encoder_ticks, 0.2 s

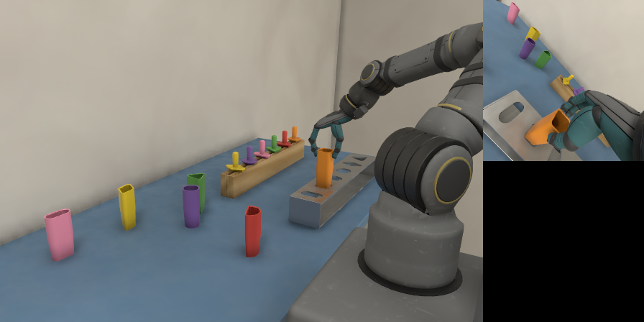R joints 124 47 77 107 -21 39 -47, 329 -340 154, 0 0 -100, 100 -1 1, 30, tips 13 17 104, 20 60 105, 5 60 105. Torso joints 587. Base. Camera -25 620 452, 50 -81 -30, -85 -53 1
3463,2577,2925,3270,1806,2488,1515,30,13,17,104,20,60,105,5,60,105,587,0,0,2048

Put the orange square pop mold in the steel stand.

3438,2600,2882,3286,1786,2444,1509,15,14,30,101,20,53,103,5,54,103,587,0,0,2048
